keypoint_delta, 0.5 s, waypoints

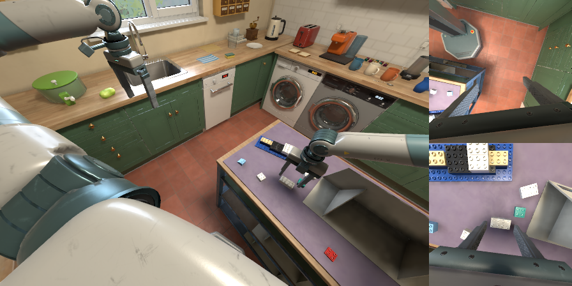R 349 612 289, 0 100 0, 75 0 -67, 76. L -289 333 497, 0 100 0, -86 0 51, 128. Base. Camera 1537, 0 78 63, 100 0 0

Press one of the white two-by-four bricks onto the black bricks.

R499533502 L500500500500500500500500500 B500500500
